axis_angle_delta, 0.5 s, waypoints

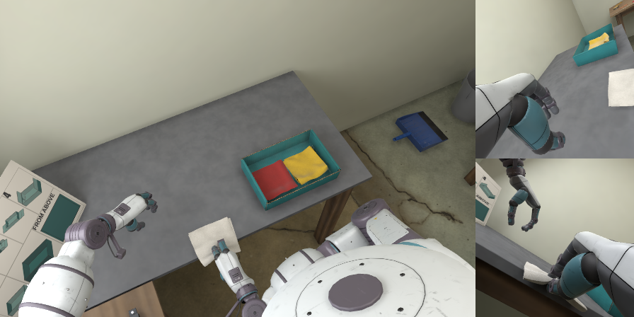R 512 31 757, 75 -7 -66, 65 -7 75, 0, tips 22 47 154, 30 66 156, 6 64 155. L 713 185 836, 12 -21 -97, -48 85 -24, 38, tips 21 -29 153, 30 -87 155, 6 -87 155. Base. Camera 112 144 2007, 46 -24 -85, -51 -86 -4

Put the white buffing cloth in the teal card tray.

right position: 1.4 -0.8 4.9; rotation: 0.09 1.00 0.04 12.0; gripper: 0.0; thumb: 0.1 1.3 -0.4; index: -0.1 -1.1 -0.4; middle: -0.1 -0.3 -0.1
left position: -0.4 0.1 2.2; rotation: -0.28 -0.02 -0.96 1.0; gripper: 4.8; thumb: 0.0 0.5 0.0; index: 0.0 -0.4 0.0; middle: 0.0 -0.5 0.0
base: 0.0 0.0 0.0
